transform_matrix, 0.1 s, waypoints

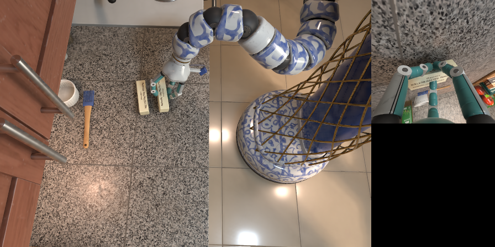R 676 141 35, 30 34 -89, 27 87 42, 22, tips 0 -10 144, 8 2 147, -33 19 146. Camera 602 582 967, 1 -34 -94, -100 -3 0
matrix: -0.918 0.265 0.296 0.676 0.360 0.870 0.337 0.141 -0.168 0.416 -0.894 0.035; gripper: 0.022; thumb: 0.000 -0.010 0.144; index: 0.008 0.002 0.147; middle: -0.033 0.019 0.146

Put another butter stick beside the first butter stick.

matrix: -0.918 0.265 0.295 0.674 0.360 0.870 0.337 0.142 -0.167 0.415 -0.894 0.024; gripper: 0.007; thumb: 0.000 -0.005 0.141; index: 0.006 0.003 0.147; middle: -0.022 0.011 0.142
